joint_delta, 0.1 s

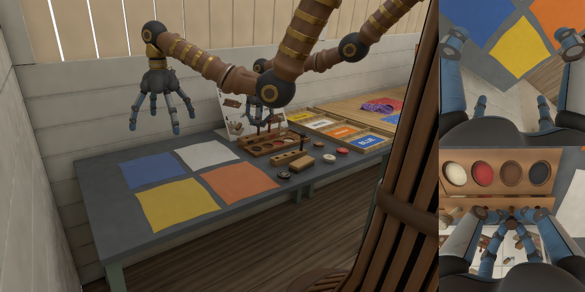R joints -13 32 -10 48 5 -80 -24, 730 -39 120, 0 0 -100, 72 70 0, 22, tips 0 -21 178, 20 -1 179, 0 21 179, -22 0 179. L joints 25 16 7 99 -2 -114 57, 558 526 298, 0 0 -100, 0 -100 0, 195, tips 0 110 179, 110 0 179, 0 -110 179, -110 0 179. Torso joints 693. Base. Camera -364 844 640, 78 -46 -42, -51 -86 -1

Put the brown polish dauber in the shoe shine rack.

R500500500499500501500505t500497500i503500500m500503500r497500500 B500500500
